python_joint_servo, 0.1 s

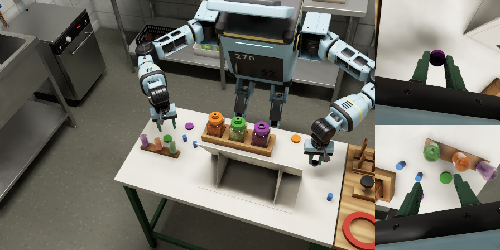R joints 103 47 -80 89 85 -94 10, 544 -292 164, -1 1 -100, 52 -85 -1, 56. L joints 105 63 -100 103 -97 75 -128, 471 365 72, 0 0 -100, 20 -98 0, 26. Torso joints 449. Base. Camera 1487 336 1410, -59 -32 -74, -37 92 -11
right.servo_j([1.798, 0.818, -1.393, 1.559, 1.479, -1.642, 0.179])
right.gripper.move(0.056)
left.servo_j([1.836, 1.099, -1.746, 1.789, -1.685, 1.312, -2.234])
left.gripper.move(0.026)
torso.move(0.449)
base.move(0.000, 0.000, 0.000)

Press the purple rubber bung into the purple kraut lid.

right.servo_j([1.764, 0.834, -1.395, 1.432, 1.448, -1.590, -0.025])
left.servo_j([1.894, 1.050, -1.719, 1.911, -1.661, 1.395, -2.075])
left.gripper.move(0.017)
